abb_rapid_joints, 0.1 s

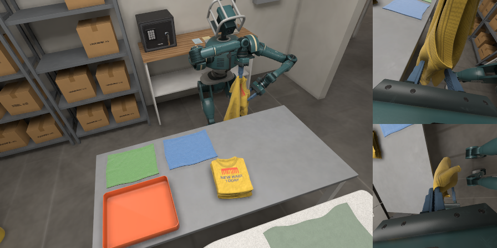R joints 119 16 -86 107 -75 101 -1, 373 -23 1070, 26 -13 -96, -97 -4 -26, 3. L joints 55 56 -70 121 -77 42 -42, 374 42 883, 3 -84 -54, -100 -3 0, 50. Torso joints 322. Base. Camera 1495 -634 1818, -72 14 -68, 27 96 -9
T_ROB_R: MoveAbsJ [119.1,16.1,-86.3,106.9,-74.8,100.7,-0.7], vmax, fine, tool0;
T_ROB_R: g_MoveTo 2.5;
T_ROB_L: MoveAbsJ [55.5,55.6,-70.5,121.1,-77.0,41.9,-41.5], vmax, fine, tool0;
T_ROB_L: g_MoveTo 50.2;
Set_torso [322.2];
Set_base [0.0,0.0,0.0];

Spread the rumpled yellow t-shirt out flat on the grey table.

T_ROB_R: g_MoveTo 0.4;
T_ROB_L: MoveAbsJ [54.3,55.9,-69.9,120.7,-75.5,41.3,-43.7], vmax, fine, tool0;
Set_base [0.3,0.0,0.0];
